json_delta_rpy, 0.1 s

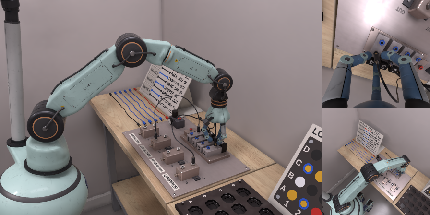R 534 -259 80, 0 0 -100, 25 97 0, 26, tips 0 -21 147, 18 11 147, -18 11 147. Camera -279 -1015 755, 53 73 -44, 81 -59 -2

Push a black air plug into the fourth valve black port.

{"arm": {"grip": 0.11}}
